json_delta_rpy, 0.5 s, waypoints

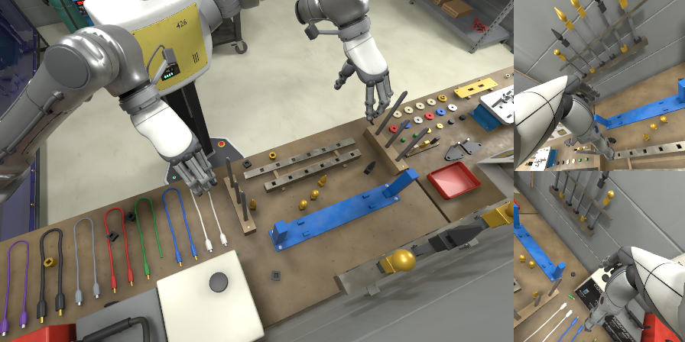R 548 -210 1271, 0 0 -100, 100 0 0, 104, tips 9 -10 133, 25 112 135, 7 113 135, -11 113 131. L 654 198 1253, 5 6 -100, -100 9 -4, 104, tips 9 10 133, 25 -112 135, 7 -113 135, -11 -113 131. Base. Camera 835 -283 1727, -36 31 -88, 66 75 0

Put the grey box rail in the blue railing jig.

{"right": {"position": {"x": -0.8, "y": 0.3, "z": -0.1}}, "left": {"position": {"x": -2.9, "y": -10.8, "z": -50.0}, "rotation": {"roll": -0.3, "pitch": -0.3, "yaw": -0.2}}}
